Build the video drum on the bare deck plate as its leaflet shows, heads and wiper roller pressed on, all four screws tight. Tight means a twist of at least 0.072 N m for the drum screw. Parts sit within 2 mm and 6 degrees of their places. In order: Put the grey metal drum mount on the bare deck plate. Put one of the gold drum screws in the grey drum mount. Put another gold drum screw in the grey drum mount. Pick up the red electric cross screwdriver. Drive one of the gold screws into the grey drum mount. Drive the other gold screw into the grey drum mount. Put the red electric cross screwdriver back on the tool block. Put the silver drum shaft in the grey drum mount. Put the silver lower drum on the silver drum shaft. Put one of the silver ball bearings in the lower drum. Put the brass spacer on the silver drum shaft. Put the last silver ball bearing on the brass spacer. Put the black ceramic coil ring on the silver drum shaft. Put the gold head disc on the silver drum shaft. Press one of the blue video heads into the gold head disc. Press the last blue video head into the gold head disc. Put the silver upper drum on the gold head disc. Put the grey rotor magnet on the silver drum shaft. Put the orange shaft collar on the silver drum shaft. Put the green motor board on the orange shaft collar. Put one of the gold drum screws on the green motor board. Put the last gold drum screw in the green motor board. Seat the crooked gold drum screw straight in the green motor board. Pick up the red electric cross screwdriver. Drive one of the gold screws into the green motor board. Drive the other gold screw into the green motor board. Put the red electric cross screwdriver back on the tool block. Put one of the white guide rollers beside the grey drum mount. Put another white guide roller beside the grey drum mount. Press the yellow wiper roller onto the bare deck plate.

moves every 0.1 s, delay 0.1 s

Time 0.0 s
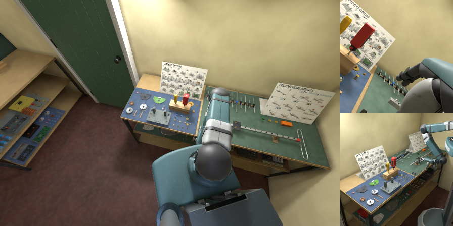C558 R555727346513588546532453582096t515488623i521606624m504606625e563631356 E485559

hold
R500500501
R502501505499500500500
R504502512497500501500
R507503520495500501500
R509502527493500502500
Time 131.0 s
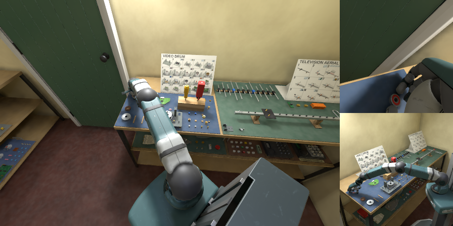C548 R429682463499600501459498591010t518529606i518565607m506543574e479597362 E457549

Ri500495500
Rt500501500
Rt500502500i501495500
Rt499499500i500499500
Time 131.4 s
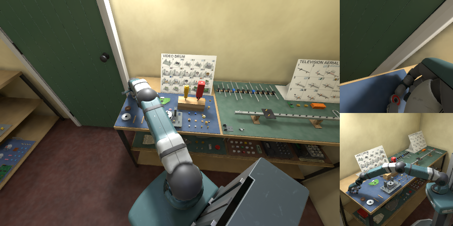C548 R429682463499600501459498591007t518530606i518561608m506543574e479597362 E457549

Rt500501499i500498499m500500498
Rt500504498i500496498m500500497
Rm500500497
Rt501505498i501495498m500500497
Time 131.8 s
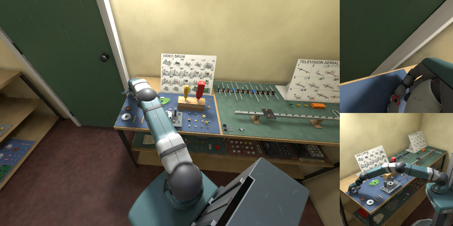C548 R429682463499600501459499591005t518531606i518560607m506543571e479597362 E457549

Rm500500497
Rt501502499i501497499m500500497
Rt500501499i500497499m500500497
hold
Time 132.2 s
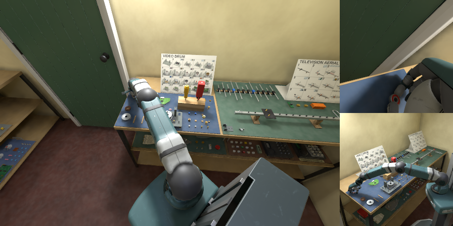C548 R429682463499600501459499591005t518532606i518561608m506544568e479597362 E457549

Rm500501498
Rm500501500
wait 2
R500500500
R500498500
R500494500
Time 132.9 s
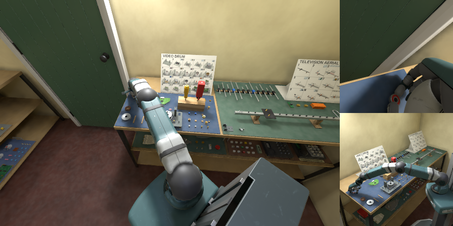C548 R429682462499600501459499591006t518532606i518561608m506544567e479597362 E457549

R501489500
R504483496
R510479492
R519475484500501500500
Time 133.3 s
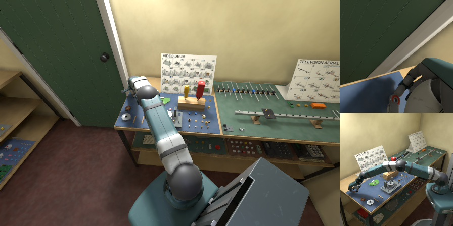C548 R431675461499600502459498591006t518532606i518561608m506544567e480589361 E457549

R529475476500503500500
R536476470500503500500
R540479467499504500500t501502499i501496499
R542482465499504500500t501503499m500500499
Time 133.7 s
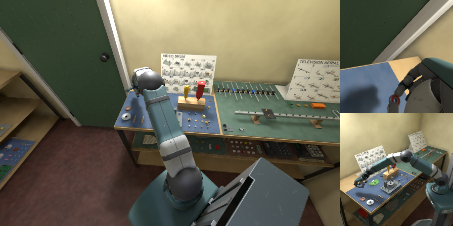C548 R445665449499600502464497593006t518532606i518560608m506544567e487567352 E457549

R543484465499504499500i501495498m500500498
R543486465499505499500t500504498m500500497
R544488465499505500500t500505497i501494497
R544489465499506500500
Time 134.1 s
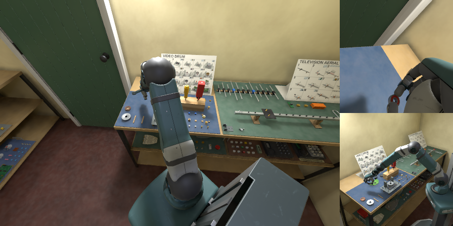C548 R463659433499600503470497595006t518532607i518560608m506545564e496551341 E457549

R544490465499506499500m500501499
R544491465499506499500
R545492464499507499500
R546494464499508500500
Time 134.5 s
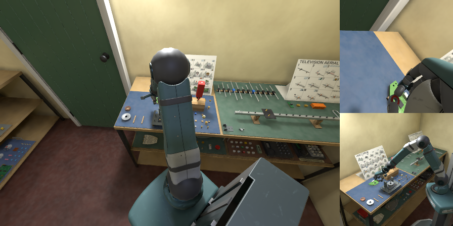C548 R481655418499600503479497598006t518532607i518560608m506545563e504541328 E457549

R544496465499508500500
R540499470499507499500
R534502475499506499500
R524505482499505500500
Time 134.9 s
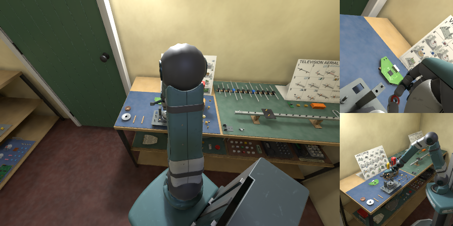C548 R497655404500600503490497599006t518532607i518560608m506545563e510535318 E457549

R516507489499503500500
R509505496t501504498i501495498
R504502499t500502499i500497499
Rt501501499m500499502
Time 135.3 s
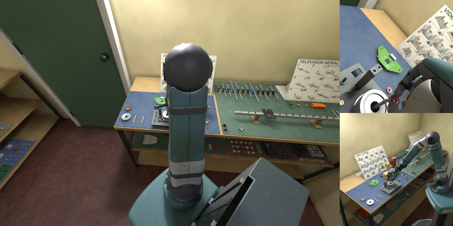C548 R501656401500600502493498600006t518532607i518560608m506545563e511535318 E457549

R501500500500500500500
R500500501m500499503
R499501501498500500500
R498501501496500500500
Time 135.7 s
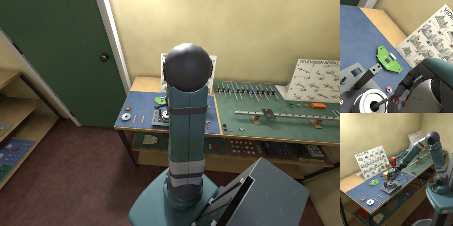C548 R501657401500600501493499600005t519532607i518560608m506544566e511535318 E457549

R498502501496500500500
R498502500496500500500
R498502501496500500500
R498502501496500500500
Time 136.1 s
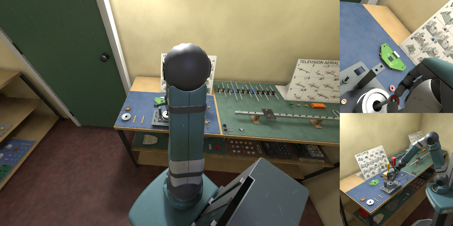C548 R500657402500600495493505600005t519532607i518560608m506544566e511536320 E457549

R498502500496500500500
R498501500496500500500
R499501500497500500500
R499501501
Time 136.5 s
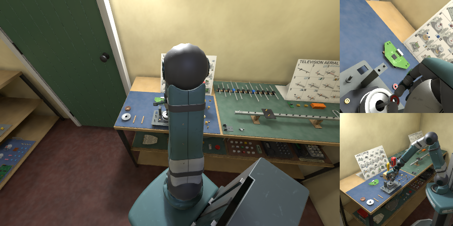C548 R499658401500599489493511599005t519532607i518560608m506544566e510536321 E457549

R500502501
R500503500
R500504500
R500504500
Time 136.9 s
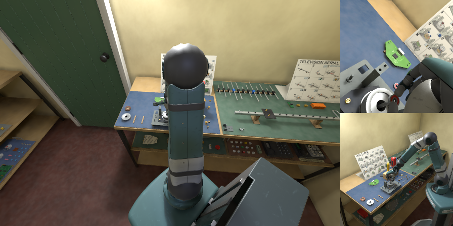C548 R499659402500599489493511599005t519532607i518560608m506544566e510537322 E457549

hold
hold
hold
R500506500
R500512500
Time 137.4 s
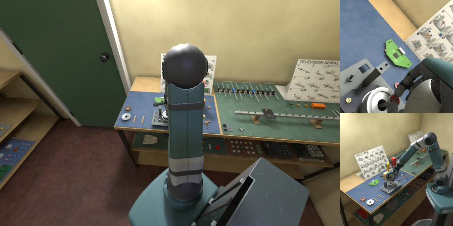C548 R499660402500599489493511599005t519532607i518560608m506544566e510537323 E457549

R500514500
R500512500
R500509500
R500506500
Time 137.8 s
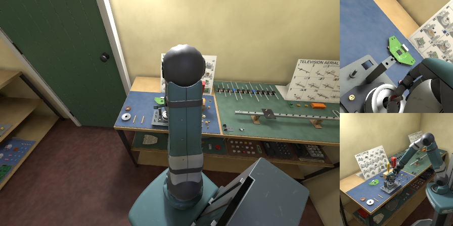C548 R499666402500599489493511599005t519532607i518560608m506544566e510540327 E457549

hold
R500501500
hold
hold
Rt499501499i500498499
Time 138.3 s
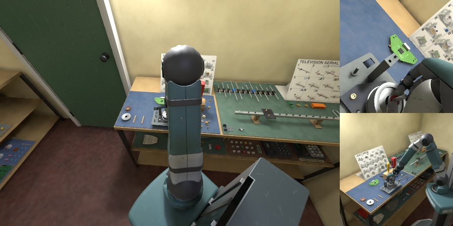C548 R499667401500599489493511599005t519532607i518560608m506544566e510540328 E457549

Ri500499500
Rt500499500i500501500
Rt501496501i500503500
Rt500494501i499505499
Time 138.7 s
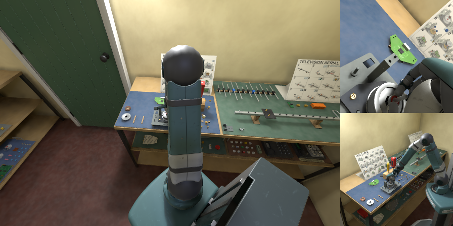C548 R499667401500599489493511599006t518531607i518561608m506544566e510540328 E457549

Rt499494501i499508500m500499504
Rt499497500i499506500m500499505
Rt499499499m500500506
R500499500
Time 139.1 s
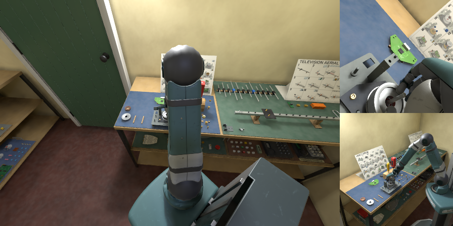C548 R499667402500599489493511599016t518525608i517569608m506543570e510540328 E457549

R500493500m500500503
R500486500
R500477499
R500470500
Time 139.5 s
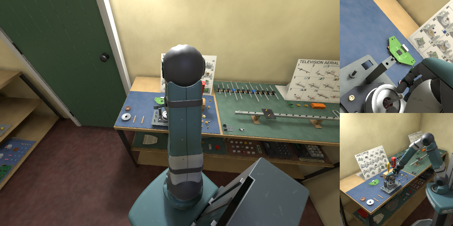C548 R499663401500599489493511599016t517525607i517569608m506543574e510538323 E457549

R500470500
R500475500499500500500
R500486500
hold
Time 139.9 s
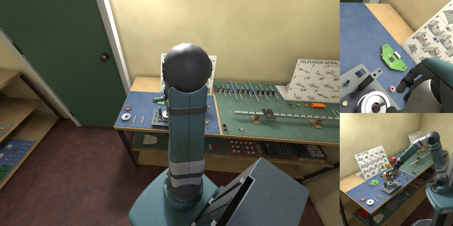C548 R499651402500599489493511599016t517525607i517569608m506543574e511534316 E457549

hold
hold
hold
B498500496
B492500485
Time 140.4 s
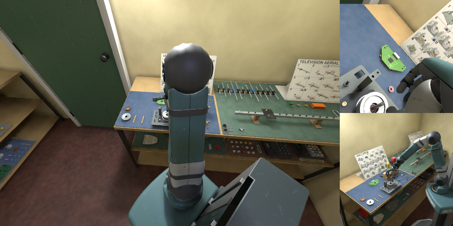C548 R499651401500599488493511599016t517525607i517569608m506543574e511534316 E457549

R501499500 B483500469
B474501454
R502499500 B468502441
B464502434
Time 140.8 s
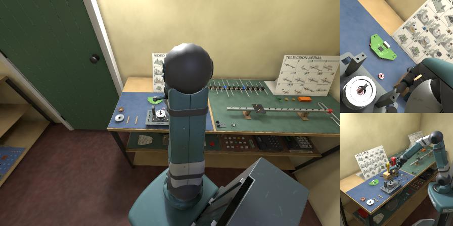C548 R500651401500599488493512599016t517525607i517569608m506543574e513534315 E457549

B462502431
B461502431
B464502434
B469502443
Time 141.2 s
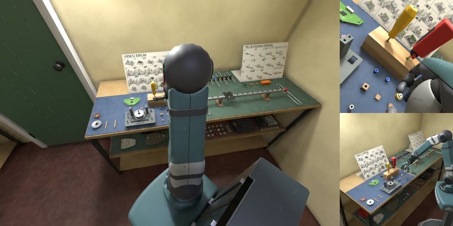C548 R500651402500599488493512599016t517525607i517569608m506543574e513534315 E457549

B476501456
R499500500 B484501472
B492500487
R499501500 B500500492
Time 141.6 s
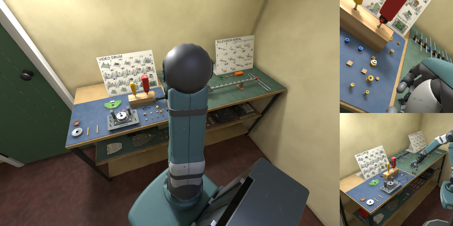C548 R499651402500599489493511599016t517525607i517569608m506543574e511534316 E457549

B506500483
B510500467
R501500501 B512500454
B515500443
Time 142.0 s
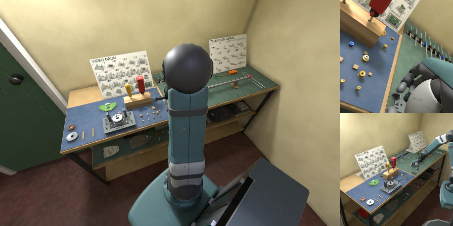C548 R499651401500599489493511599016t517525607i517569608m506543574e511534317 E457549

B518499434
R501500501 B520499427
B520499425
B520499426
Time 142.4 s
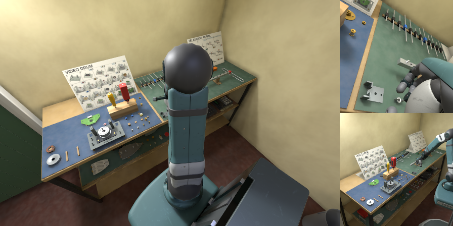C548 R500651402500599488493512599016t517525607i517569608m506543574e511534317 E457549

B519499428
B518499435
B515499444
R500500499 B512500455
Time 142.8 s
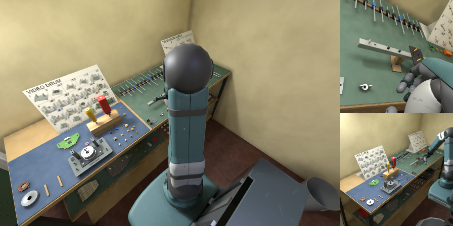C548 R500651402500599488493512599016t517525607i517569608m506543574e511534317 E457549

R500500499 B509500469
B505500483
R499500500
hold
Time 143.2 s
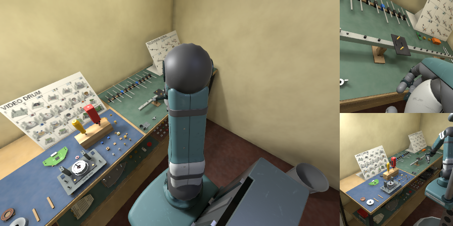C548 R500651401500599488493512599016t517525607i517569608m506543574e511534316 E457549

hold
hold
hold
hold
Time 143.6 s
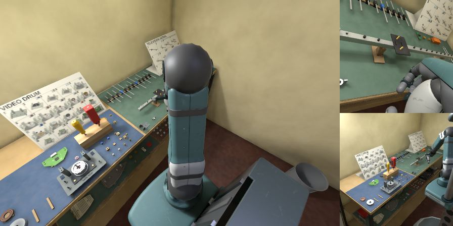C548 R499651401500599488493511599016t517525607i517569608m506543574e511534316 E457549

E507500
E530502
E562505
E596508
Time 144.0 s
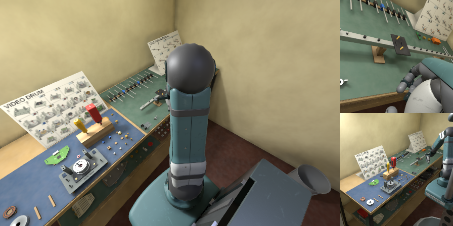C548 R510651401499599489499511599016t517525607i517569608m506543574e516534315 E461549

E621510
E634511
E631511
E613509
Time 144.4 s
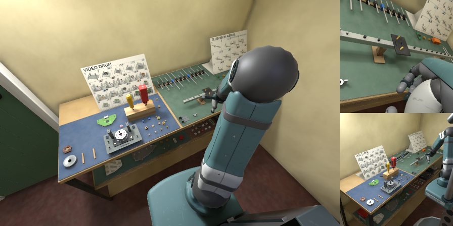C550 R589650377494599490547511587016t517525607i517569608m506543574e553534299 E490551

E582507
hold
hold
hold
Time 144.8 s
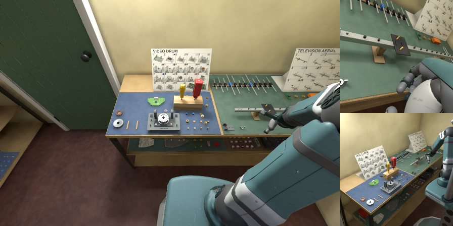C552 R632650340491599493574511566016t517525607i517569608m506543574e571533278 E509553

hold
hold
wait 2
R496499507500497499500t500501499i500498499
R491498515499493499500t500504499i501496499m500500499
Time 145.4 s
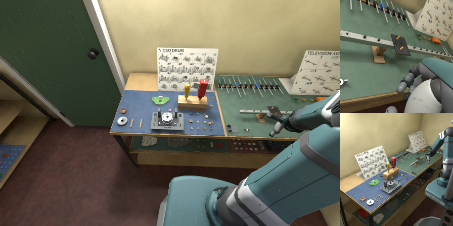C552 R633650338491599493575511566016t517525607i517569608m506543574e572533278 E510553

R485500524499489498500t500502499i500498499m500501500
R481502532499487497500t500505499i500496499m500500498
R478503537499485496500t500500501i500499500m500500501
R475505540500484496500t501503499i501495499m500500498
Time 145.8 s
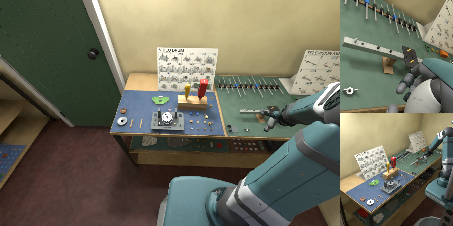C552 R627650349496599490563510577010t517529605i518565607m506544573e571535283 E510553

R473506542500484496500t500498501i500501501m500500501
R473507542500484496500
R473507543500484496500
R473507542501485496500
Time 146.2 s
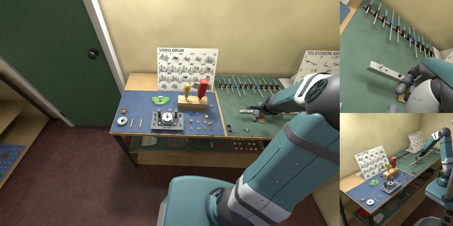C552 R617653366505599489543508590011t517528606i518565608m506543574e571538292 E510553

R473508542501486496500
R473509542501486496500
R473509541501487496500
R474509541502487496500
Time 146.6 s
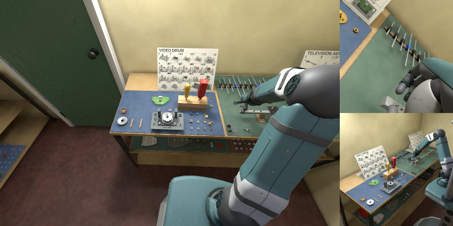C552 R607656384513599491523505597012t517527607i518566608m506543574e570543302 E510553

R474510541502488496500
R474512540502488496500
R474512540503489496500
R474513540503490496500
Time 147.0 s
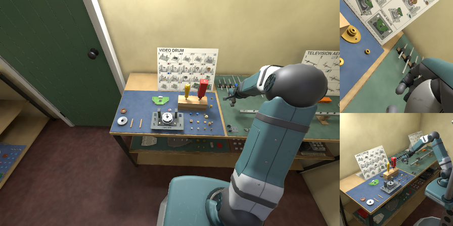C552 R597661402520598496505503600012t517527607i518566608m506543574e567551313 E510553

R474515539502490497500
R475517538502490497500
R479518533503492497500
R483518527503494498500
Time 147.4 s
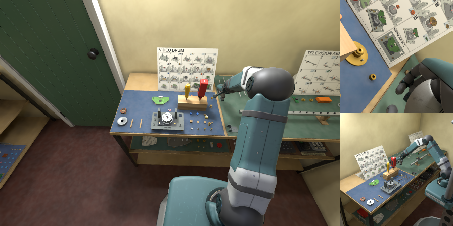C552 R588667418525597502491500600012t517527607i518566608m506543574e565561323 E510553

R488516518502496499500
R493514510501498499500
R497508504
hold
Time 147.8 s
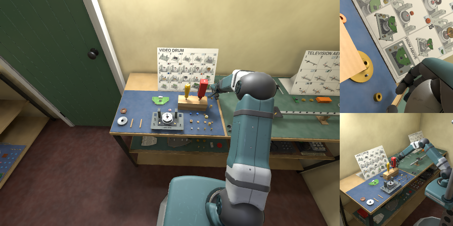C552 R584674425527596505486499599012t517527607i518566608m506543574e564567328 E510553

hold
hold
R498504499500499500500
R496508499
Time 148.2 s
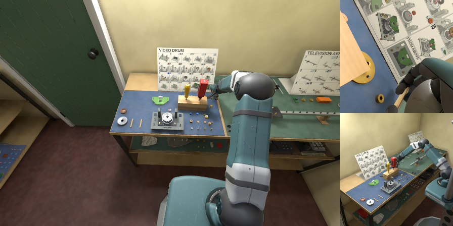C552 R583674425527596506485498599012t517527607i518566608m506543574e564567328 E510553

R496510499
R496510499500499500500
R497509499
R499509500
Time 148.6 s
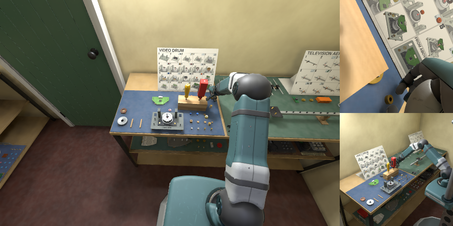C552 R582679425527596506484498599012t517527607i518566608m506543574e563569329 E510553

R500507500
R500505500
hold
R499501500
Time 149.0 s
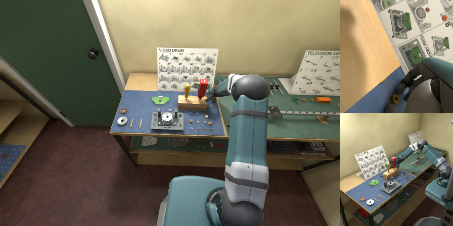C552 R582681425527596506484498599012t517527607i518566608m506543574e563570330 E510553

Rt500505500i500495500
hold
hold
Ri501495501
